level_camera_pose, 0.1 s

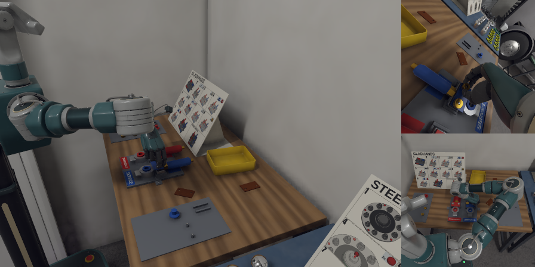R -161 588 897, 1 100 0, 46 0 -89, 10, tips 15 35 123, 24 62 125, 5 59 124, -10 43 56, -22 42 51. Base. Camera 1530, 0 46 89, 100 1 0
R460647474501600500546500411010t500500500i500500500m500500500r500500500l500500500 B500500500

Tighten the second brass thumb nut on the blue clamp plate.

R460647474501600500540499408000t504521491i498488496m500492496
